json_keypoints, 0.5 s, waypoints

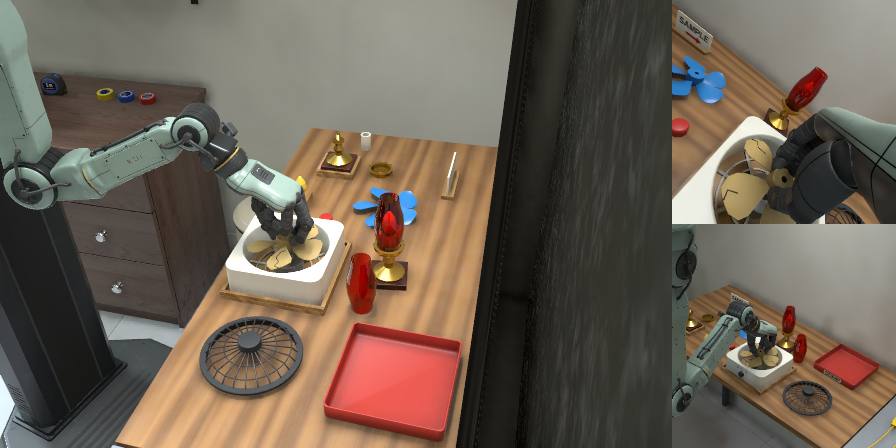R 494 169 97, 5 1 -100, 97 23 5, 20, tips 20 37 148, 31 74 149, 7 78 149, -13 50 70. Base. Camera 1110 -682 897, -41 69 -60, 88 48 -4
{"arm": {"points": [487.5, 167.4, 216.8, 474.4, 164.5, 95.9, 513.4, 173.6, 98.1], "thumb": [19.9, 36.6, 147.6], "index": [31.2, 73.8, 149.3], "middle": [7.3, 78.0, 149.1], "ring": [-13.5, 49.7, 70.2]}, "base": [0.0, 0.0, 0.000]}

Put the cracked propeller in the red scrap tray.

{"arm": {"points": [487.6, 167.4, 244.4, 481.3, 166.1, 123.9, 506.1, 171.9, 125.2], "thumb": [19.9, 48.6, 143.6], "index": [29.2, 67.7, 147.3], "middle": [7.3, 68.0, 146.1], "ring": [-13.5, 50.5, 68.1]}, "base": [-0.1, 0.0, 0.000]}
